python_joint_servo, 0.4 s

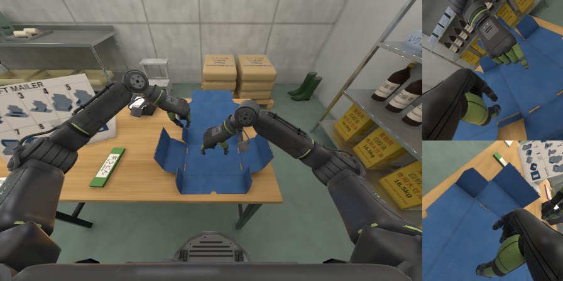R joints 59 27 -59 103 76 -77 -26, 439 -12 75, 8 -5 -100, 3 100 -5, 52, tips 15 0 125, 15 90 126, 6 44 74, -10 40 66, -21 39 60. L joints 70 38 -58 86 99 -75 -52, 528 112 143, 14 -8 -99, 2 100 -8, 0, tips 14 -37 124, 16 -59 126, 6 -45 64, -10 -42 57, -22 -42 51. Torso joints 351. Base. Head 0 49. Camera 101 1 536, 66 0 -75, 0 -100 0
right.servo_j([1.024, 0.474, -1.026, 1.793, 1.321, -1.338, -0.456])
right.gripper.move(0.052)
right.move_thumb(0.015, 0.000, 0.125)
right.move_index(0.015, 0.090, 0.126)
right.move_middle(0.006, 0.044, 0.074)
right.move_ring(-0.010, 0.040, 0.066)
right.move_little(-0.021, 0.039, 0.060)
left.servo_j([1.222, 0.659, -1.013, 1.492, 1.731, -1.301, -0.914])
left.gripper.move(0.000)
left.move_thumb(0.014, -0.037, 0.124)
left.move_index(0.016, -0.059, 0.126)
left.move_middle(0.006, -0.045, 0.064)
left.move_ring(-0.010, -0.042, 0.057)
left.move_little(-0.022, -0.042, 0.051)
torso.move(0.351)
base.move(0.000, 0.000, 0.000)
head.move(0.000, 0.851)

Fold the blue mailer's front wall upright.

right.servo_j([1.028, 0.697, -0.837, 2.008, 1.599, -1.438, -0.398])
right.gripper.move(0.033)
right.move_thumb(0.015, 0.019, 0.124)
right.move_index(0.016, 0.075, 0.125)
right.move_middle(0.006, 0.044, 0.073)
right.move_ring(-0.010, 0.041, 0.065)
right.move_little(-0.021, 0.039, 0.058)
left.servo_j([1.294, 0.400, -1.155, 1.322, 1.715, -1.384, -0.711])
left.gripper.move(0.023)
left.move_thumb(0.015, -0.017, 0.124)
left.move_index(0.015, -0.076, 0.125)
left.move_middle(0.006, -0.044, 0.073)
left.move_ring(-0.010, -0.040, 0.064)
left.move_little(-0.021, -0.039, 0.058)
